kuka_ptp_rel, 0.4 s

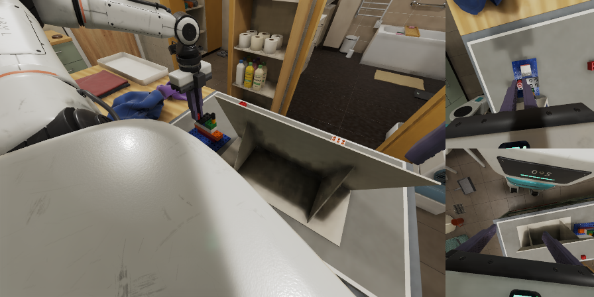R joints 121 14 -66 94 -55 115 -85, 304 -32 392, 0 0 -100, 1 100 0, 128. L joints 18 113 -30 109 108 -74 -69, 322 513 126, 0 0 -100, 97 24 0, 14. Torso joints 405. Base. Head 54 49. Camera 115 64 491, 38 54 -75, 81 -58 0

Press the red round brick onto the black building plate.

L: PTP_REL {A1 -0.16, A2 -0.18, A3 -0.09, A4 0.10, A5 -0.25, A6 0.25, A7 0.19}
L: GRIP(0.4)
